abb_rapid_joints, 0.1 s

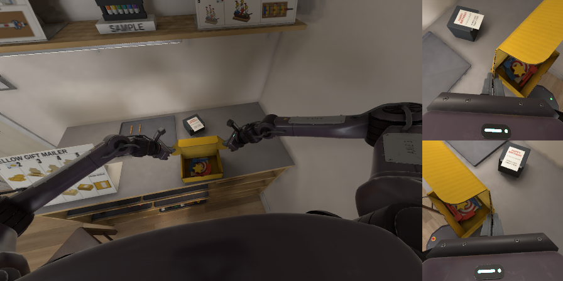R joints 82 52 -116 100 -23 -8 -103, 536 -148 983, 39 42 -82, 78 -62 6, 3. L joints 44 50 -65 96 -43 -18 -121, 539 130 979, 38 -42 -82, -79 -61 -6, 3. Torso joints 904. Base. Head -9 54. Camera 128 -11 1605, 57 -9 -82, -15 -99 0
T_ROB_R: MoveAbsJ [81.8,52.5,-116.4,100.1,-22.9,-8.1,-102.9], vmax, fine, tool0;
T_ROB_R: g_MoveTo 2.5;
T_ROB_L: MoveAbsJ [43.6,50.1,-65.3,96.4,-43.0,-18.0,-121.4], vmax, fine, tool0;
T_ROB_L: g_MoveTo 2.5;
Set_torso [904.1];
Set_base [0.0,0.0,0.0];
Set_head [-8.6,54.4];

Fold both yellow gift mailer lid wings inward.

T_ROB_R: MoveAbsJ [79.9,53.3,-116.3,103.5,-19.6,-15.5,-99.2], vmax, fine, tool0;
T_ROB_R: g_MoveTo 4.1;
T_ROB_L: MoveAbsJ [40.0,51.3,-65.3,100.5,-36.9,-23.8,-118.5], vmax, fine, tool0;
T_ROB_L: g_MoveTo 4.1;
Set_base [-0.2,-0.2,0.0];
